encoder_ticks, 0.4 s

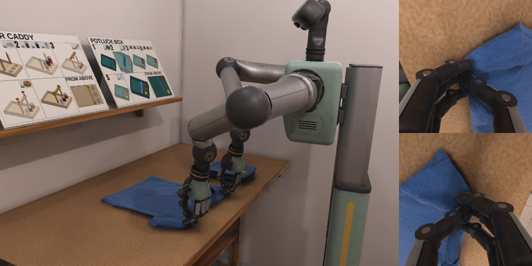R joints 99 -12 -117 115 -67 -11 33, 330 62 837, 17 -3 -98, -98 -4 -17, 0, tips 0 -4 144, 23 -2 144, 0 11 150, -23 -5 143. L joints 97 81 -122 132 -61 -23 -63, 368 355 834, 18 -2 -98, 93 -31 18, 0, tips 0 4 143, 23 0 144, 0 -12 148, -23 0 144. Torso joints 734. Base. Camera -13 1366 1363, 33 -92 -22, -94 -34 4
3175,1910,712,3358,1289,1918,2420,0,0,-4,144,23,-2,144,0,11,150,-23,-5,143,3146,2967,657,3550,1355,1786,1328,0,0,4,143,23,0,144,0,-12,148,-23,0,144,734,0,0,2048

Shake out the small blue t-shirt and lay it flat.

3169,1910,713,3357,1285,1916,2426,0,0,7,138,23,-2,143,0,-4,143,-23,-5,143,3145,2969,656,3550,1354,1789,1335,0,0,-4,139,23,0,143,0,1,144,-23,0,144,735,0,0,2048
